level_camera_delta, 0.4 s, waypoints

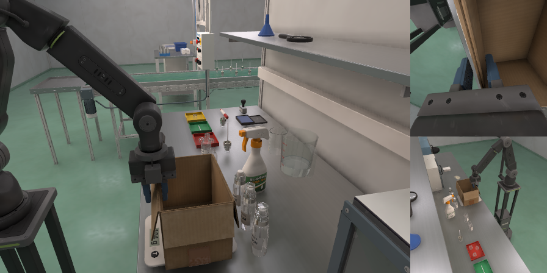R -120 371 502, 0 100 0, 98 0 19, 27. Camera 522, -1 42 91, 100 2 0

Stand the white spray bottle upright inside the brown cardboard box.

R500500500500500500515
